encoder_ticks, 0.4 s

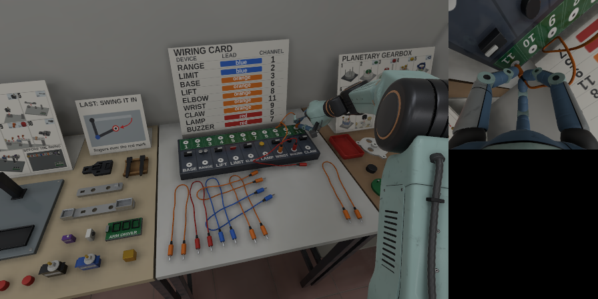R joints 28 37 75 56 42 -91, 659 -217 72, 60 23 -77, 67 37 64, 7, tips 0 -18 147, 8 4 142, -8 4 142. Torso joints 146. Base. Camera 63 195 598, 68 -13 -72, -19 -98 0
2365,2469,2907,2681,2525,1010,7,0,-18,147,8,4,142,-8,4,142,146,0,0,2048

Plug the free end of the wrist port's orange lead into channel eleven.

2359,2485,2895,2687,2518,1007,0,0,-13,145,-8,-4,131,7,-4,131,146,0,0,2048
